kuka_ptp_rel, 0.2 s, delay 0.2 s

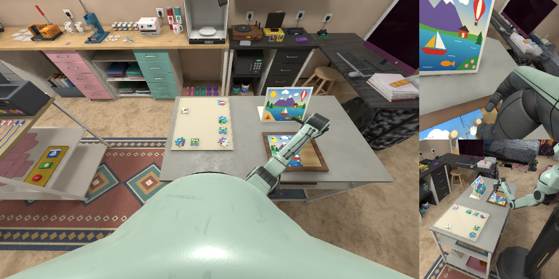R joints 49 36 77 -3 -73 3, 572 -557 67, 3 -4 -100, 61 -79 5, 13, tips 20 34 148, 21 79 150, 8 52 88, -14 48 80. Torso joints 586. Base. Head 0 57. Camera 100 -18 754, 54 1 -84, 0 -100 -1

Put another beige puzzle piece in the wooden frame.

PTP_REL {A1 -1.69, A2 -2.42, A3 5.45, A4 1.62, A5 -3.48, A6 -2.02}
GRIP(13.6)
